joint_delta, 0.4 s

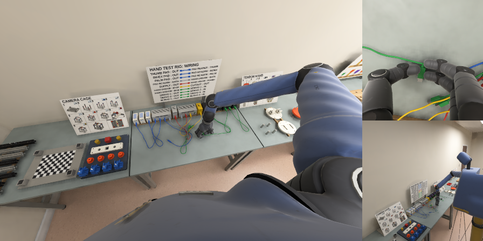R joints 80 50 -117 111 -59 -18 47, 601 -309 12, 1 0 -100, -17 98 0, 7, tips 0 -17 159, 15 11 160, -15 14 160. Torso joints 868. Base. Head -12 52. Camera 131 -23 877, 60 -12 -79, -21 -98 0

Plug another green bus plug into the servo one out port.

R530521510520472520505493t500506497i500495497m500494498 T503 B500500500
